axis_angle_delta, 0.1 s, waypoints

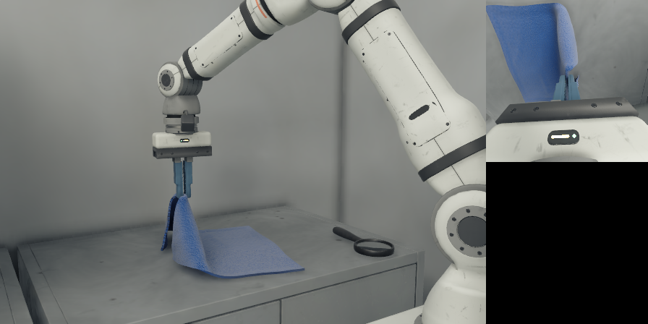R 574 214 138, 0 0 -100, 18 98 0, 4. Camera -329 601 337, 86 -50 -14, -51 -86 -1

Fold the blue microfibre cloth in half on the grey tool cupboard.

position: -0.8 -4.5 -0.1; rotation: -0.89 0.45 0.11 0.2; gripper: 0.5
